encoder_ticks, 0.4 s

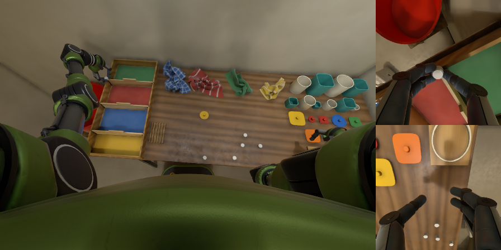R joints 75 7 110 40 -102 118, 258 -610 126, 0 0 -100, -100 -2 0, 45, tips 0 -32 146, 12 30 147, -12 30 147. L joints 29 50 31 37 -69 101, 695 503 75, -1 5 -100, 78 -63 -4, 10, tips 0 15 144, 12 -12 145, -12 -11 145. Torso joints 657. Base. Head 0 69. Camera 86 -2 837, 36 0 -93, 0 -100 0
2898,2124,3297,2499,893,3389,45,0,-32,146,12,30,147,-12,30,147,2383,2620,2401,2472,1269,3195,10,0,15,144,12,-12,145,-12,-11,145,657,0,0,2048,2048,2831

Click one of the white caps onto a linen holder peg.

2898,2125,3298,2499,892,3390,45,0,-32,146,12,30,147,-12,30,147,2383,2611,2426,2468,1255,3205,0,0,-6,135,12,10,134,-12,6,138,657,0,0,2048,2048,2830
